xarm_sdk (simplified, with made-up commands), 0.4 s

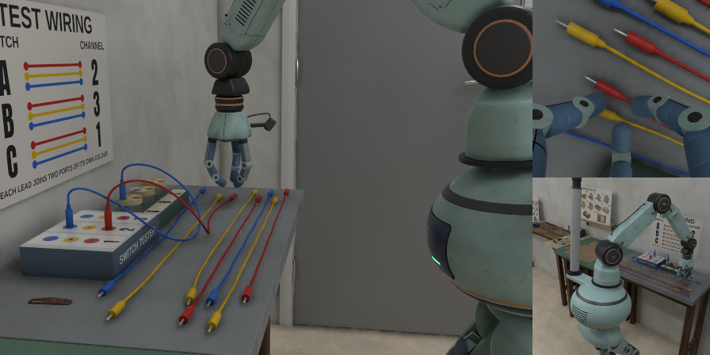R 453 -241 49, 0 -5 -100, 7 100 -5, 24, tips 0 -24 146, 16 9 146, -16 9 146. Base. Camera 224 885 308, 13 -97 -22, -99 -14 0
arm.set_servo_cartesian([453.3, -241.5, 49.2, -177.4, 0.1, 175.7])
arm.set_gripper_position(143)
arm.move_thumb(0.0, -23.6, 146.0)
arm.move_index(15.7, 9.1, 146.3)
arm.move_middle(-15.7, 9.2, 146.4)
base.move(0.0, 0.0, 0.0)

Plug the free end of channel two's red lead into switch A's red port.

arm.set_servo_cartesian([453.3, -241.4, 49.2, -177.4, 0.1, 175.7])
arm.set_gripper_position(160)
arm.move_thumb(0.0, -38.0, 146.5)
arm.move_index(12.2, 7.1, 146.8)
arm.move_middle(-11.9, 6.7, 146.4)
base.move(0.1, 0.1, 0.0)
